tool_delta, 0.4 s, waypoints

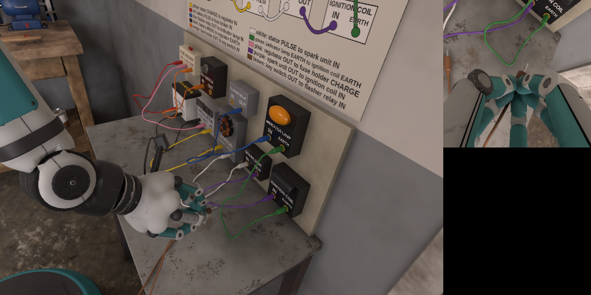R -27 409 348, 64 67 38, 32 23 -92, 8, tips 0 -12 146, 9 -3 145, 7 9 146, -5 11 146, -10 -5 146. Base. Camera 553, 3 59 80, 100 -5 0

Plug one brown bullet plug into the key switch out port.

R458359459523493480492t500505498i496502498m495494496r502494497l506504497 B500500500
